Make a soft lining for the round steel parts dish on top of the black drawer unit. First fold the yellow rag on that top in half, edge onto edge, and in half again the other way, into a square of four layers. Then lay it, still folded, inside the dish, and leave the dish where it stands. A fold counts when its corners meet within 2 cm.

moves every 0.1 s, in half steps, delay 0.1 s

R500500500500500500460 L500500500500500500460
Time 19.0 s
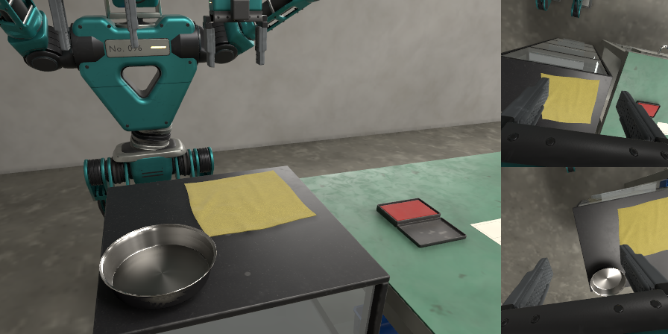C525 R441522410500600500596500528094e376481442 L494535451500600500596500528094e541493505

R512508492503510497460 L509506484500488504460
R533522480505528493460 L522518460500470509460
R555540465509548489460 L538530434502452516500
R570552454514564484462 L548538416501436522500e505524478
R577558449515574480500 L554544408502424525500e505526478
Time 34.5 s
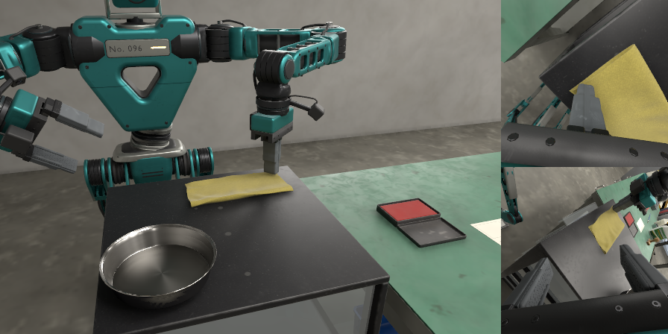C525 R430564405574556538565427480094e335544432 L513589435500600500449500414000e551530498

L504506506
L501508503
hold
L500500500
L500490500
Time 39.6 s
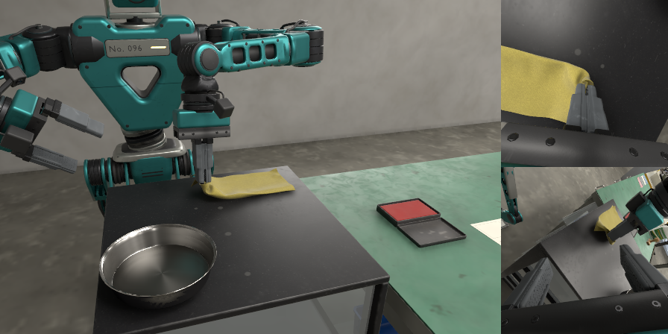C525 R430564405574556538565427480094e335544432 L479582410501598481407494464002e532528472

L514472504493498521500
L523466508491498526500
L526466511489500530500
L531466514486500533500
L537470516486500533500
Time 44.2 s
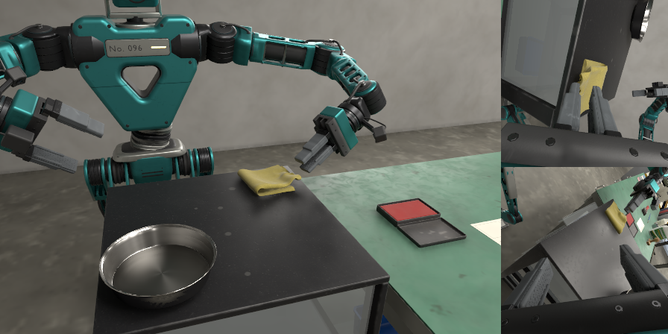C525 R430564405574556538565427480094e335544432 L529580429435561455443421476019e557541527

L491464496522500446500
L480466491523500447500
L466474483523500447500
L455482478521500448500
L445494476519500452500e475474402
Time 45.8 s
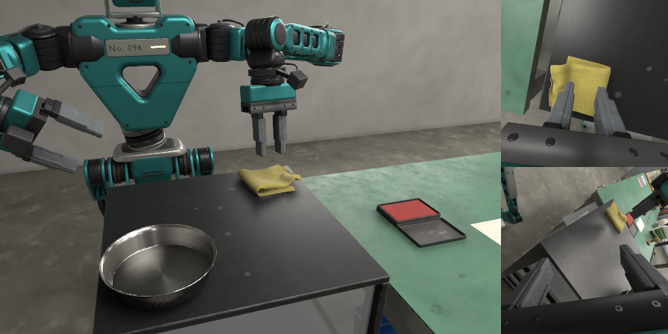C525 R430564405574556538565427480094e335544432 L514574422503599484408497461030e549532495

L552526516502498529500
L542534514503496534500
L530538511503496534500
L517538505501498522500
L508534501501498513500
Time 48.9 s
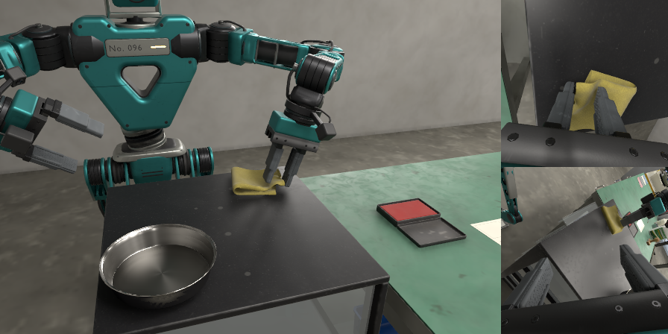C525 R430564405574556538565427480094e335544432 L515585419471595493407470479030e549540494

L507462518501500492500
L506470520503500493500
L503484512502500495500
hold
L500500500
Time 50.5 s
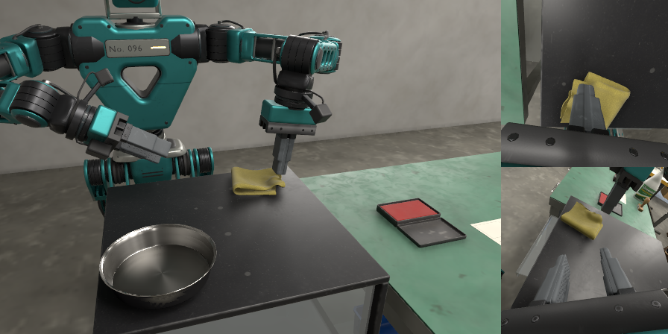C525 R468570412586548518542454422035e352543424 L515580415488599497405487472000e544535486

R581518509538548504500 L498506486502494490500
R567518507534542502500 L499504488501496492500
R550514507528532501500 L500504491501498494500
R538512504523526503500e574388506 L498504495502498495500
R533510506521524503500 L498504495502496495500
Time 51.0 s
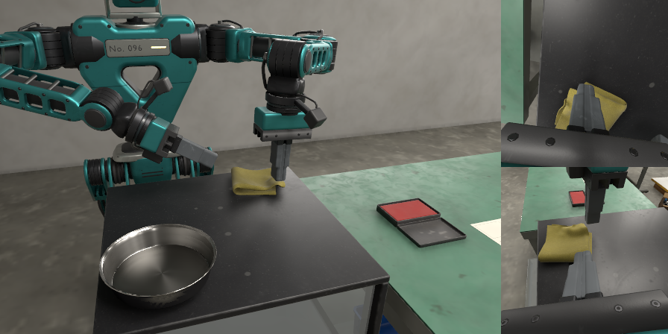C525 R487574415588547501509484402000e371521422 L514582412496600499405496468000e541534481

R530510500521524503500 L500502496500496496500
R533514495516522503500 L500504496500498496500
R541520496512518503500 L498506495
R544522500508510501500 L500506496501500498500
R539522502 L501506498
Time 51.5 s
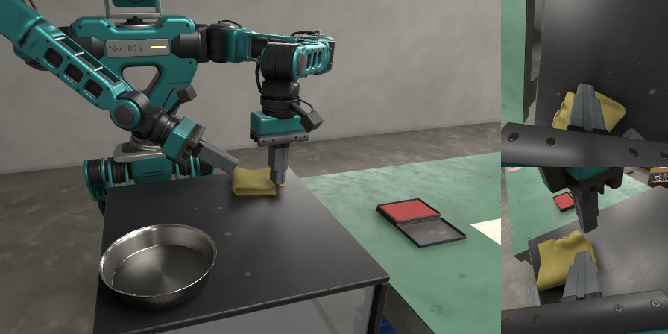C525 R497579415586550492491499400000e394506429 L514583410500600500406500466000e539534479

R523516502
L500502500
R502502501
hold
hold
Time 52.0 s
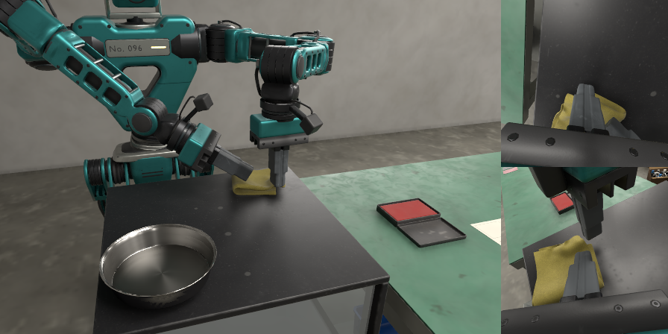C525 R501581416586550492490500400000e397508430 L514584410500600500406500466000e539534479

R500502500 L498508499
R500506500 L496522498
R503510499 L496528498
R503512499 L498524499
R502514501 L498516499
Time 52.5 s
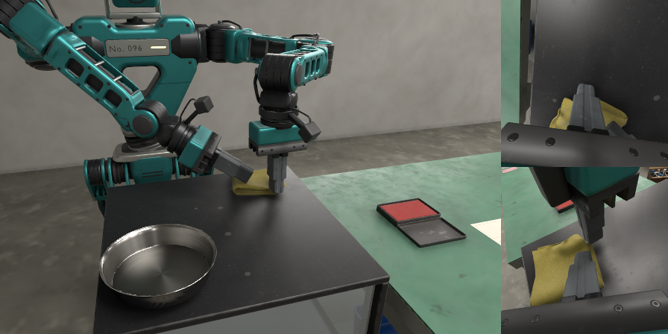C525 R502583416586550492490500400000e398509429 L514588410500600500406500466000e539536479

R500514500 L500510500
R500512500 L500506500
R500510500
R500508500
Re500500500
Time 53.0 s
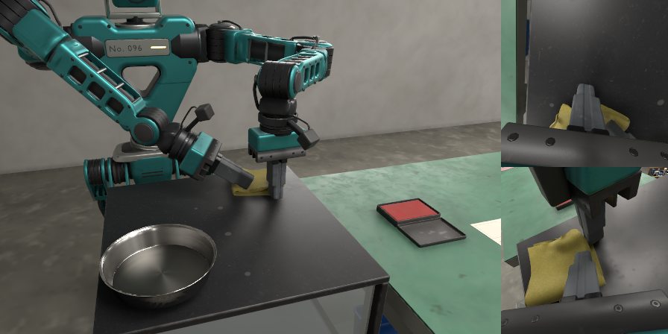C525 R502586416586550492490500400000e399511429 L513590410500600500406500466000e539537479

R498500499500502500500e503494503
R494500499500506500500e508486508
R488500497500508500500e509480510
R485500495500508500500e509480510
R485500495500508500500e505482509
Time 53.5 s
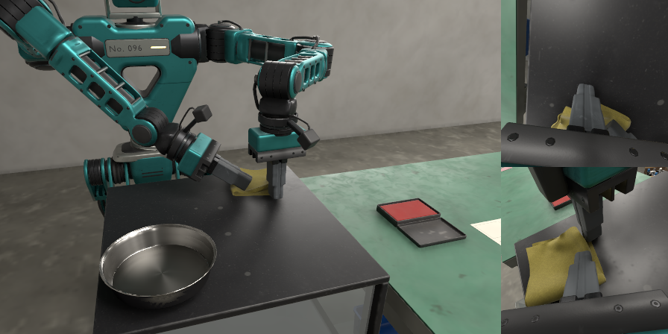C525 R500586415586549488486500401000e400507431 L513590410500600500406500466000e539537479

R486500498502508501500e503484508
R488500497499506502500e502488505
Re501496503
R499500497500500500500
hold
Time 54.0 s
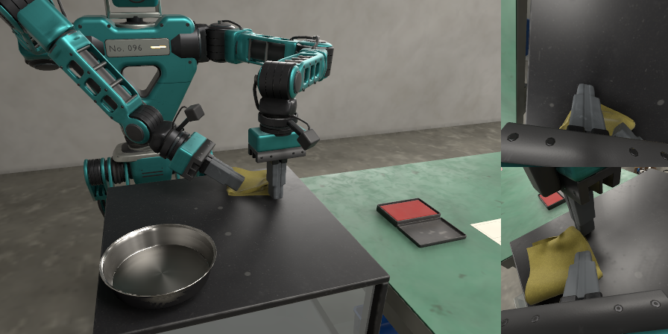C525 R497586415585550483481500402000e400505432 L513590410500600500406500466000e539537479

hold
L501492498
L502480496
L501466498500508500500
L498462505500516500500
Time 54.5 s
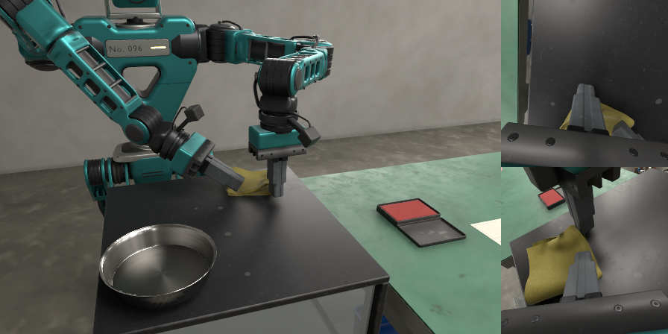C525 R497586414585550484481500402000e400505432 L514587409500600500406500467000e538535479

L494472519500526500500
L491486531500532500500
L491504531500532500500
L492518523500528500500
R500502500 L495526511502520501500
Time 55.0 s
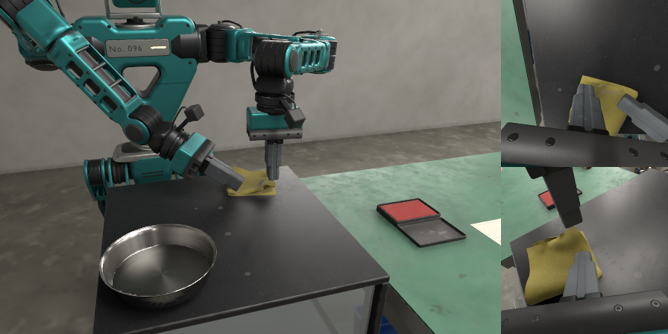C525 R497586414585550484481500402000e400505432 L512583415500600500400500492000e542535483

L499526502502510501500
L501522498500504500500
L501518498
L501512498
R500498500
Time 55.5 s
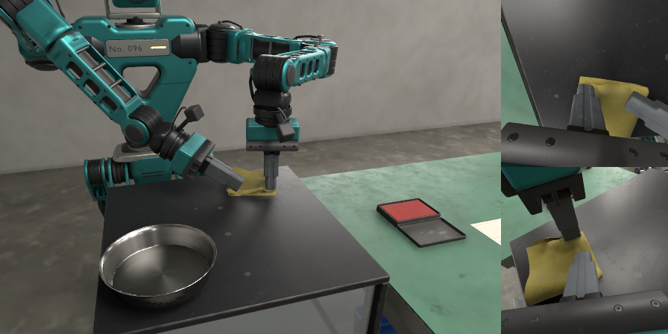C525 R497586414585550484481500402000e400505432 L511589416500600500400500500000e542537483

R498492499 L500502500
R496484500
R487486501500496500500
R478494499500494500500e455514478
R482508496500496500500e464522478
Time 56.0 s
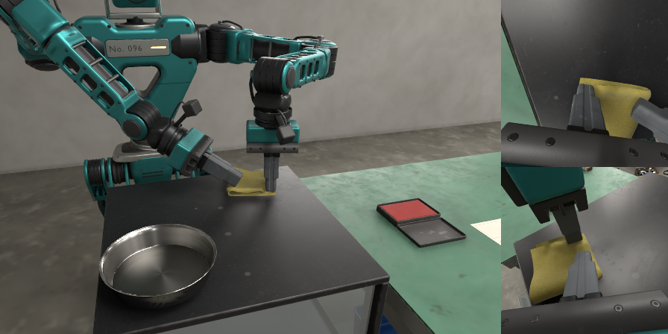C525 R495584415585550485483500401000e395505430 L511589416500600500400500500000e542537483

R493516497e488518488
R498514499500498500500e500512496
R498508499e501506498
hold
hold
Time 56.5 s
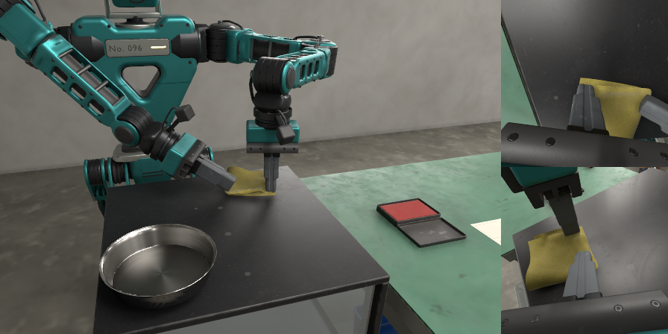C525 R493586414586550487485500401000e393508428 L511589416500600500400500500000e542537483

R500502500
hold
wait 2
R496486500 L500488500
R489472500 L500474500500500500540
R474458499 L499460502494500499500
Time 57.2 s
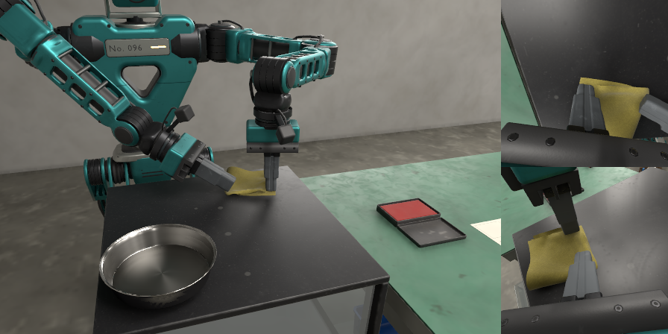C525 R492584414586550487485500401000e391506428 L511587416500600500400500500000e542536483

R461452500 L498456504487502501500
R448454499 L495460507475502502500
R439462499 L492468508462502501500
R426468498 L490476509458502501500
R417474496 L487482510458504501500
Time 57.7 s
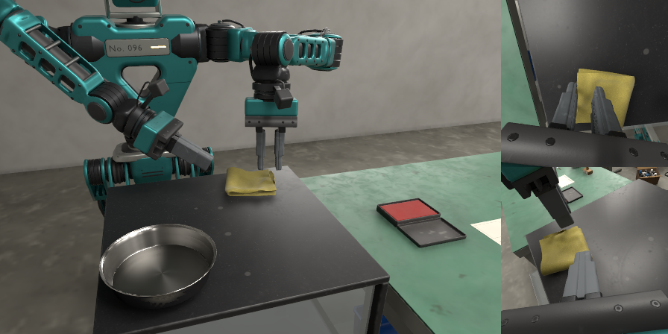C525 R479573414586550487485500401000e373497430 L510577417499597477400500501032e549534494

R409480497 L484488511458504501500
R405482498 L480492511460504502500
R403484497 L477496512464502502500
R406488496 L475500511467502501500
R419494495 L477502507473502501500
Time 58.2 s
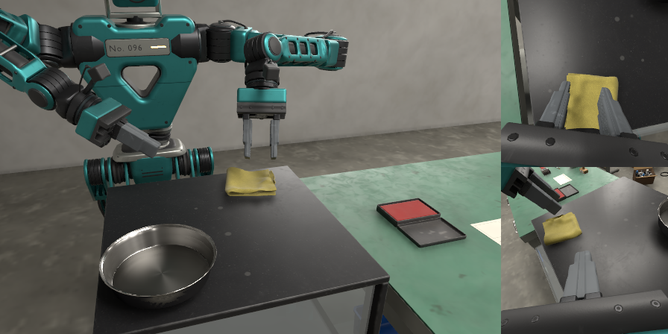C525 R453567413586550486485500401000e341503435 L505575420498582443400500504040e554537509

R439498495 L482502507481502503500
R467500496 L489502504490502502500
R489500500 L497500501
hold
hold
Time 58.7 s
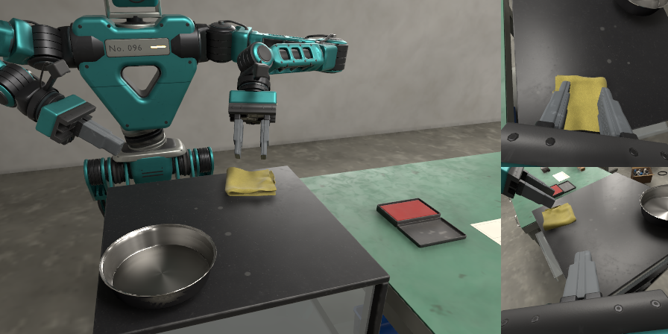C525 R442567412586550487485500401000e330510439 L502575422496574433400499506040e555539511

L498520499
L498540499
L496550500e497512497
L496550500e500512500
L497540501e498512499
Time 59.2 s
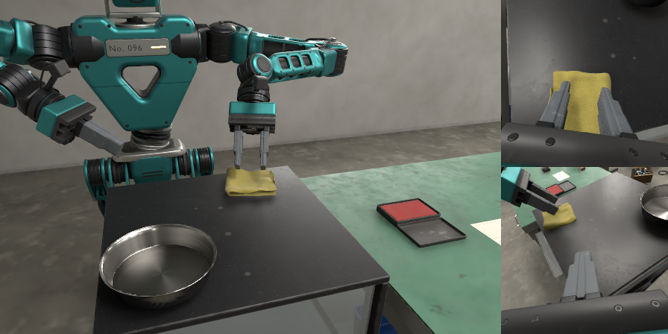C525 R442567412586550487485500401000e330510439 L501583422496575433400499506040e555542511

L499528502
L500512500
L500508500501500498500
hold
hold
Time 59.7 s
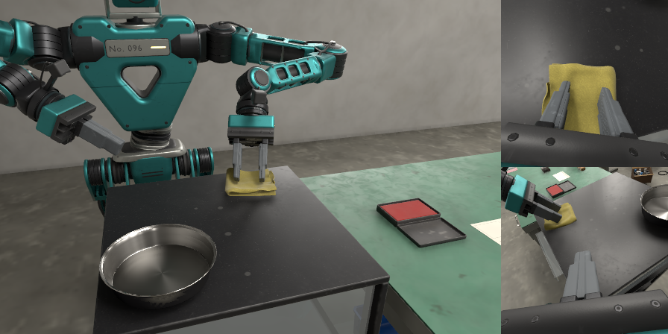C525 R442566412586550487485500401000e330510439 L501587422496574433400500506040e554543511

L500508500502500501490
L500508500502500501490
L500508500502500501490
L502508501502500501490
L502508501503500499490
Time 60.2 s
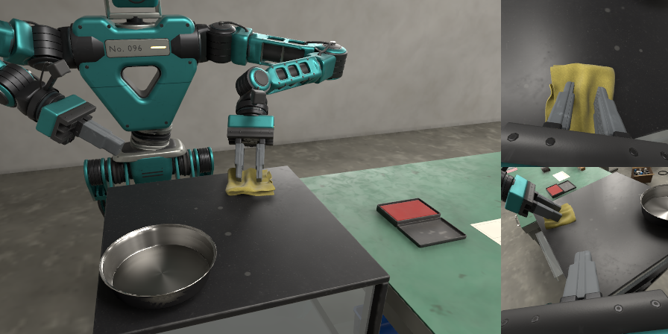C525 R442567412586550487485500401000e330510439 L501587421496574432400500506021e555543511

L501508503503498499490
L499508502502498501490
L500508500502500501494
L502508501503500499494
hold
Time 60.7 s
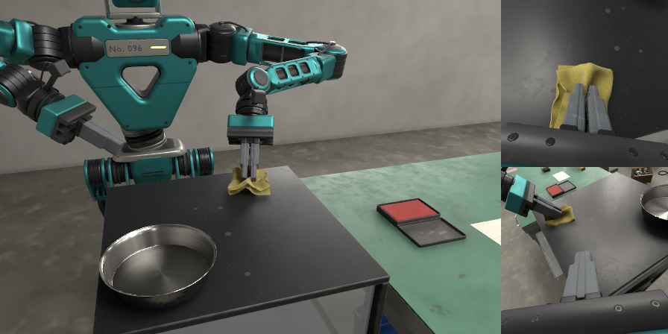C525 R442567413586550487485500401000e330510439 L501587422496574432400500506007e554543511

hold
hold
L501492498
L497474492
L491452476
L485440460500500500490
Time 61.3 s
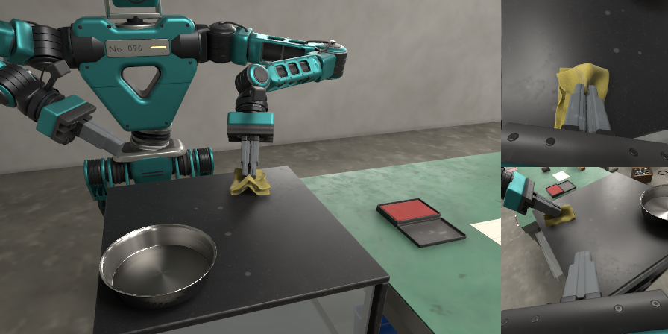C525 R442567412586550487485500401000e330510439 L500583420497574433400500505005e554541508

L477440442
L471444426
L466452417e462480418
L464462414e457478420
L464470412
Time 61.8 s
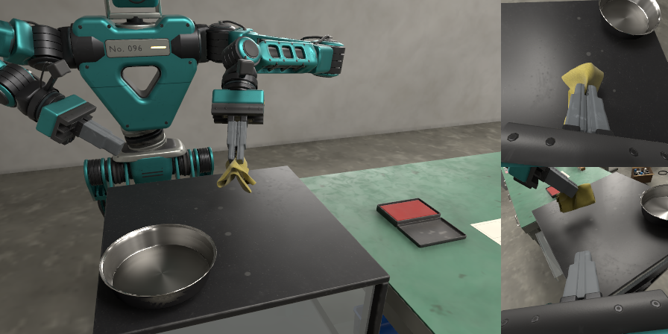C525 R442566412586550487485500401000e330510439 L493568401497575433400500505004e545536488

L463474410
L463480410
L463486410
L462492407
L462498407
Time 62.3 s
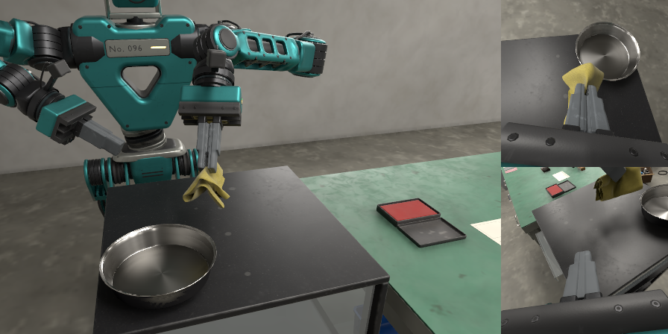C525 R442567412586550487485500401000e330510439 L482563376496575434400500505004e527534468

L462508407
L465514410
L473520427
L481522448
L492516473
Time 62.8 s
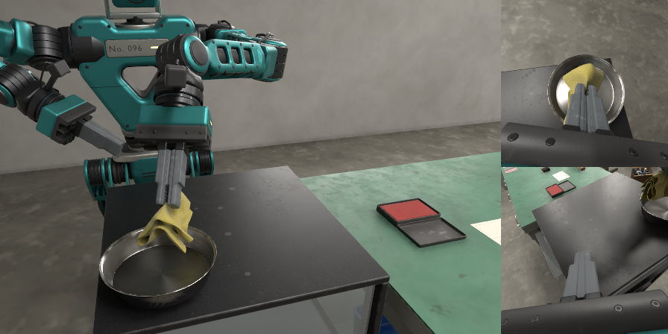C525 R442567412586550487485500401000e330510439 L473566354496575434400500505004e504534456

hold
R500500500 L503502499
hold
hold
hold
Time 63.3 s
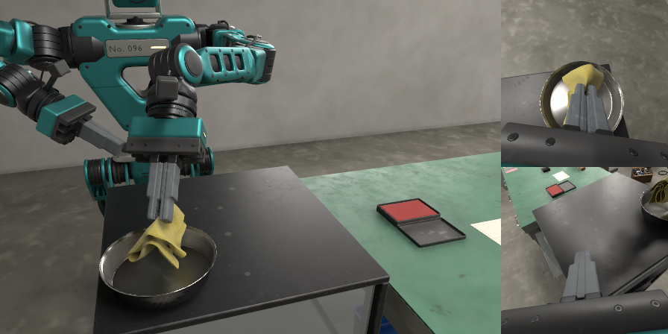C525 R442567412586550487485500401000e330510439 L472567351497574433400500505004e503534456

hold
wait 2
L507510499
L512520497
L512526499
L507528499
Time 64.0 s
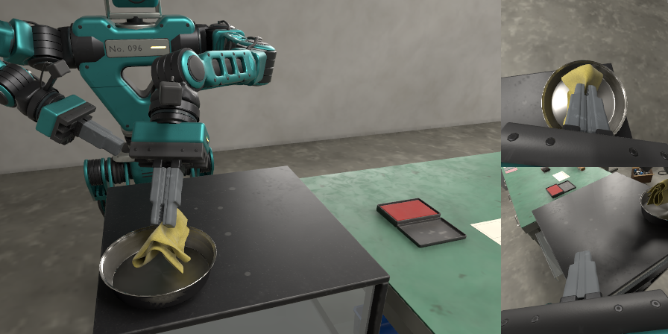C525 R442567412586550487485500401000e330510439 L474570351497574433400500505004e504536456

L496526500
L485524500
L480520500
L484518502
L490520502
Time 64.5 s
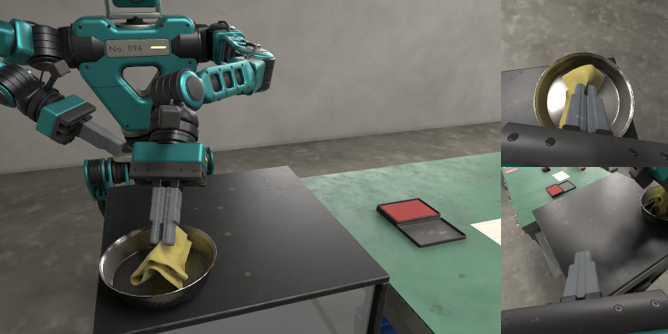C525 R442567412586550487485500401000e330510439 L472577351497574433400500505004e502539456

L499524502
L506524501
L509522500
L507518499
L503514499
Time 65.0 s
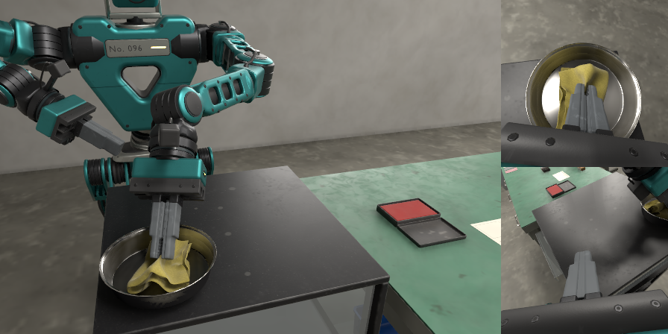C525 R442567412586550487485500401000e330510439 L472583351496574433400500505004e503542456

L503512499
L502512501
hold
L502510501502500501540
L501510498502500501540
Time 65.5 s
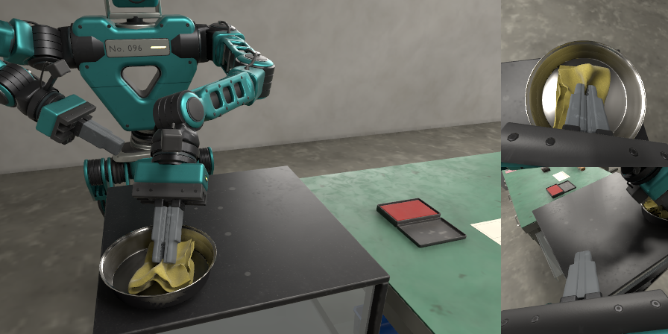C525 R442567412586550487485500401000e330510439 L472583351496574432400500506004e503542456

L501510498503500499540
L500506500503500499537
hold
hold
hold
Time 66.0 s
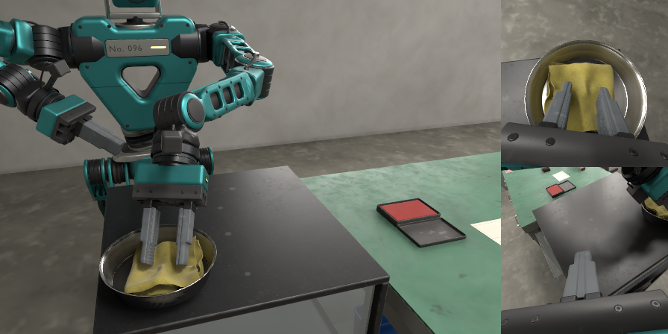C525 R442567412586550487485500401000e330510439 L472584351496574433400500506045e502542456

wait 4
L500504500
L496502500
L490502498
L487504499
L487502499
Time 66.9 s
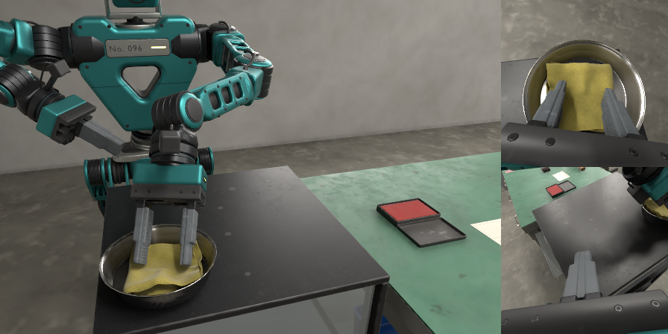C525 R442567412586550487485500401000e330510439 L471584351496574433400500506050e501542456

L490502498
L492504499
hold
hold
hold
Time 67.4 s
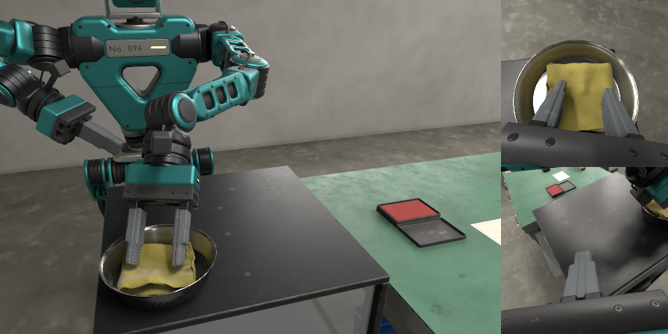C525 R442567412586550487485500401000e330510439 L469584351497574433400500505050e500542455

R500500500500500500540 L499484502
R500500500500500500540 L501460507500500500540
R500500500500500500540 L506432520499500502540
R500500500500500500540 L514420537500500500540
R500500500500500500540 L522422554500500500540
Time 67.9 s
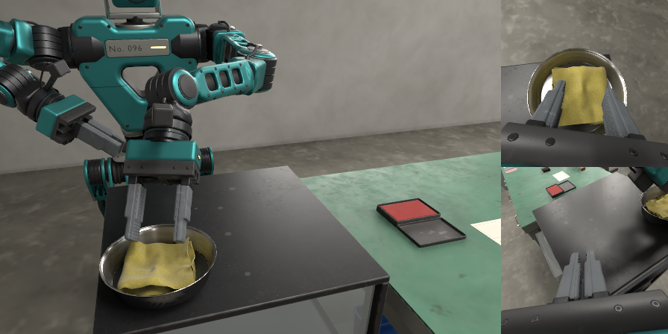C525 R442567412586550487485500401017e330510439 L471571355496574433400500505061e507536457

R500500500500500500540 L525432568502500501533
R500500500500500500540 L529444578
R500500500500500500540 L530454581
R500500500500500500540 L528468571
R500500500500500500540 L520480555
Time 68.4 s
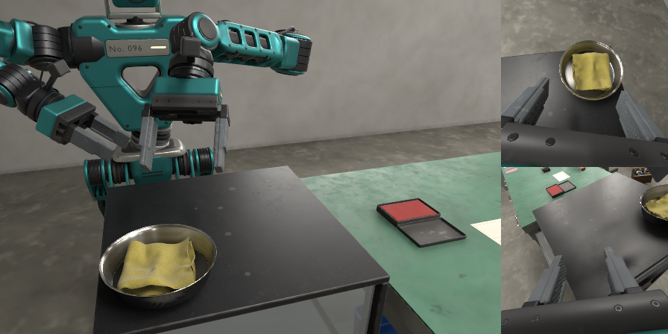C525 R442566412586550487485500401062e329511439 L478557375496574433400500505094e526531468

L509492528
L503498508
hold
hold
L490506478500502500460
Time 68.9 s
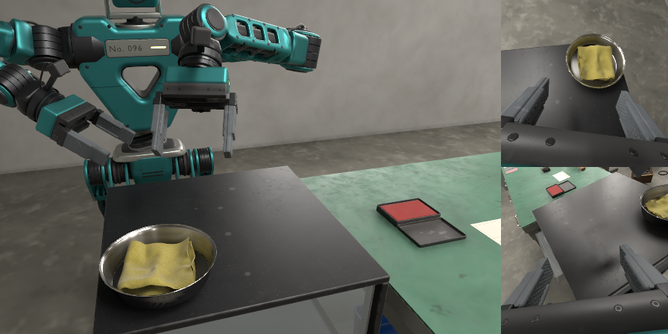C525 R442566412586550487485500401093e329511439 L480556379496575433400500505094e529531470

L478516455500504500460
L468530438500504500460
L464538427498506499460
L465548426498506499460
L468556429500508500460
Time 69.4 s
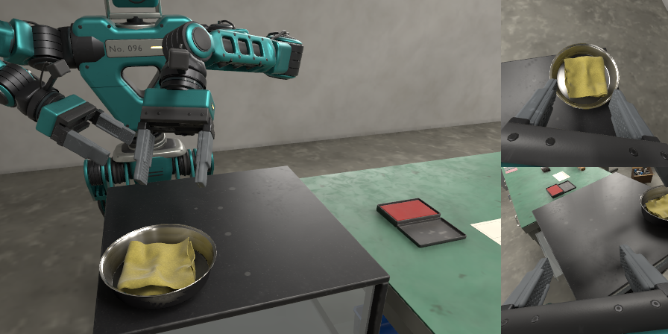C525 R442566412586550487485500401093e329510439 L472564362493575434401500510065e514534460

L474568436500510500460
L481574448498510499460
L488566467498510499460
L494550484498510499463
L498534495
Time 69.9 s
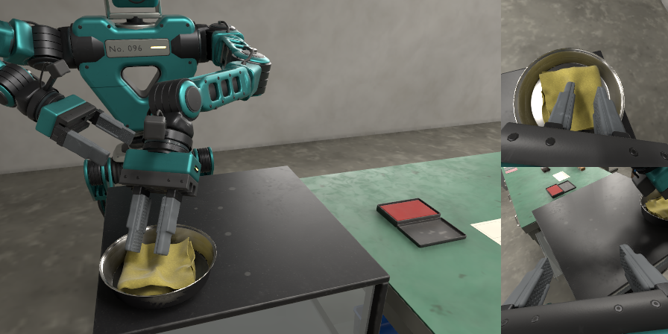C525 R442566412586550487485500401093e329510439 L467581350487575435402500520020e500541455

L501524498
hold
L500504500
L497504497
L494504493
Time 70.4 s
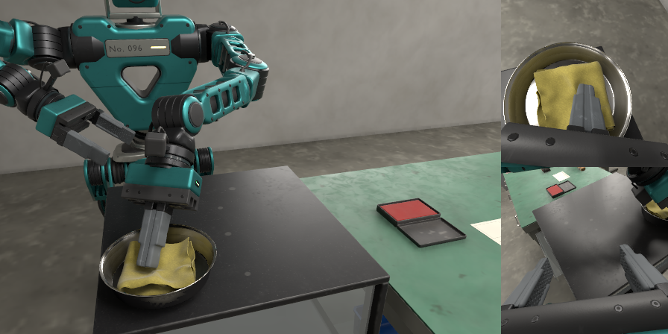C525 R442566412586550487485500401093e329511439 L467584350487574434402500520000e499543455

L492502492
L492502492
hold
L499500497
L500490500502502501500
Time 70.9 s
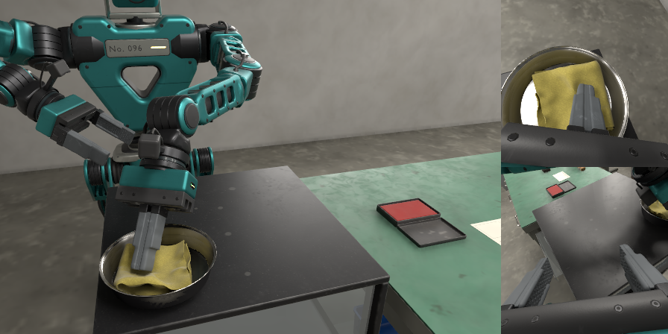C525 R442566412586550487485500401093e329511439 L466584348487574434402500520000e496542454

L503478503502504501500
L511468509506514496500
L520468515513524495500
L527476523516528494500
L529486528514530493500
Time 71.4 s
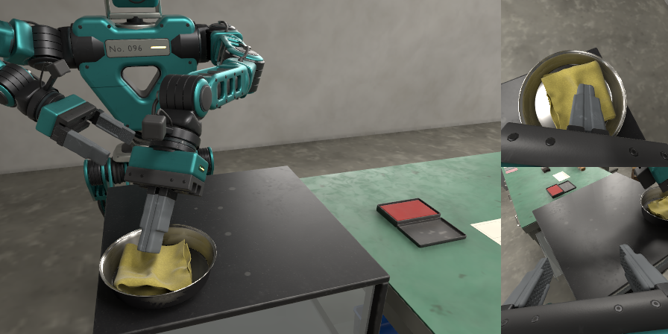C525 R442566412586550487485500401093e329511439 L469577352480580444407501536000e497538454

L532496532516530494500
L530502531516528494500
L522506525511524494500
L516508518508520497500
L509506510505510498500
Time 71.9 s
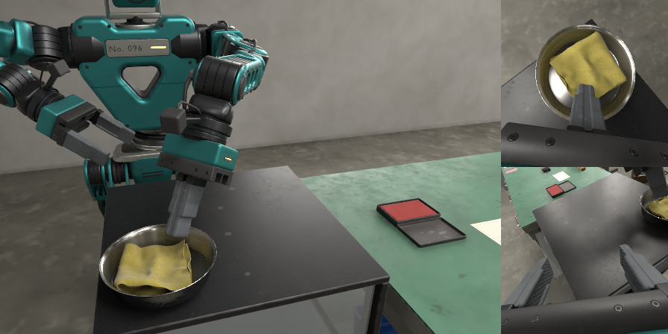C525 R442566412586550487485500401093e329511439 L476577359472587459418500557000e498535454

hold
hold
hold
L500508500
L500514500
L502520501503500499500
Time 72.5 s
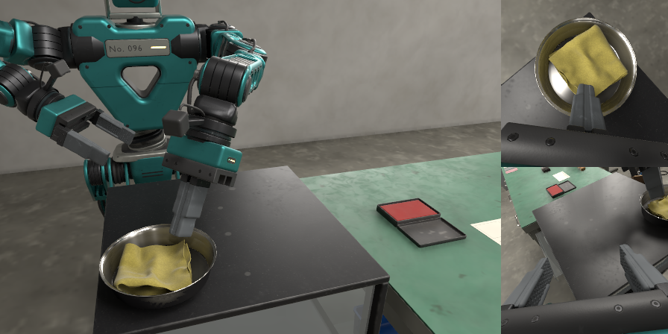C525 R442566412586550487485500401093e329511439 L477579359472587460419500558000e498536454

L502518501
L498518499503500497500
L501518498503500497500
L498514499
L500512500
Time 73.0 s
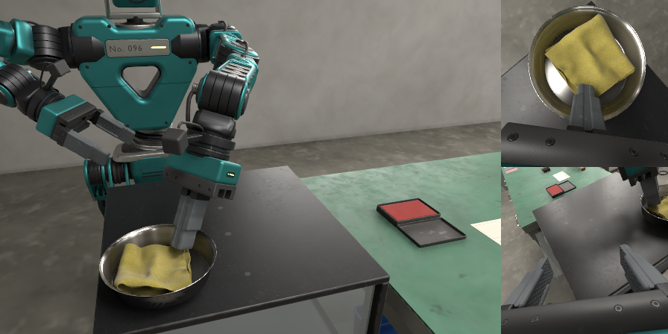C525 R442566412586550487485500401093e329511439 L477584359473589463419500558000e493536453

hold
L500500500
L500494500
L502484501
L500470500497500503500
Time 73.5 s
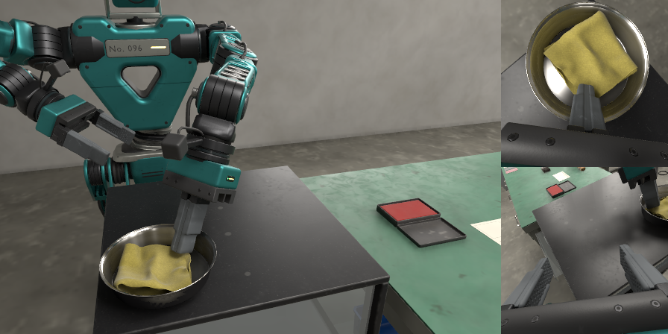C525 R442567412586550487485500401093e329511439 L477584359473589463419500558000e493536454

L500460500494500504500
L502460501496500505500
L501462503497500503500
L499476502
hold
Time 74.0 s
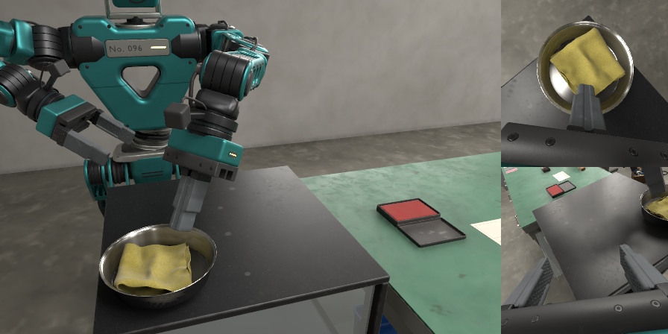C525 R442566412586550487485500401093e329511439 L477574360471587459419500558000e500534455

hold
hold
hold
L502488501497492501500
L503474503492482503540
